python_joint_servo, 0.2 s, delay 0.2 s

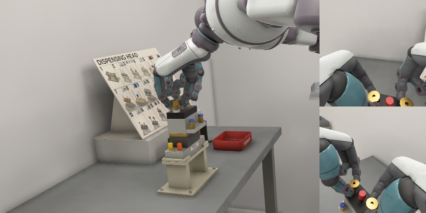R joints 130 13 -79 77 94 -61 31, 801 247 231, -26 29 -92, 75 66 -1, 9, tips 21 37 152, 24 78 154, 9 54 88. L joints -14 117 60 115 68 -69 106, 781 318 232, 27 -30 -91, -74 -67 0, 7, tips 21 -39 153, 23 -79 155, 9 -53 89. Torso joints 280. Camera 200 1113 404, 61 -77 -18, -79 -60 -11
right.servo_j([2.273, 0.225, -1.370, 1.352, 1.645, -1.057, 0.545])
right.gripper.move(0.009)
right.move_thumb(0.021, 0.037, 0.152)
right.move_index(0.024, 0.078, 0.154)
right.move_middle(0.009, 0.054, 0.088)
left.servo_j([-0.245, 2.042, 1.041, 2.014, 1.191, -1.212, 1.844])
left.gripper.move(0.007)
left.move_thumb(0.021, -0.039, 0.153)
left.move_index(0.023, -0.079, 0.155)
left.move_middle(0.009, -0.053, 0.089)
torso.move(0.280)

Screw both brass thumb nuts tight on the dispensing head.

right.servo_j([2.363, 0.252, -1.486, 1.564, 1.238, -1.118, 1.381])
right.gripper.move(0.000)
right.move_thumb(0.022, 0.044, 0.151)
right.move_index(0.024, 0.072, 0.153)
right.move_middle(0.009, 0.054, 0.081)
left.servo_j([-0.306, 1.956, 1.093, 1.877, 1.546, -0.911, 1.053])
left.gripper.move(0.000)
left.move_thumb(0.022, -0.046, 0.151)
left.move_index(0.024, -0.071, 0.153)
left.move_middle(0.009, -0.054, 0.084)
